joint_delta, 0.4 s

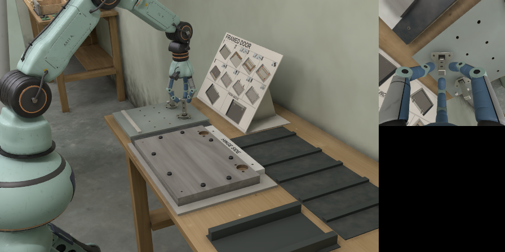R joints -18 34 85 -3 52 -94, 523 172 81, 0 0 -100, -40 92 0, 34, tips 0 -25 146, 21 12 146, -22 12 146. Torso joints 255. Base. Camera -71 -1340 699, 34 84 -41, 92 -40 -5

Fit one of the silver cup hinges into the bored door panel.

R501507507500485500501t500500500i500500500m500500500 B500500500
